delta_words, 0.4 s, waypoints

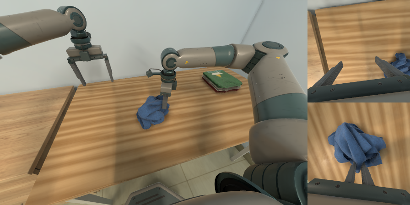R 63 413 415, -1 100 0, 19 0 98, 19. L -297 294 479, 0 100 0, 95 0 30, 128. Base. Head -17 43. Camera 465, 0 69 73, 100 0 0

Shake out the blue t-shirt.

R right 0 tipaway 0 close 13 L right 0 tipaway 0
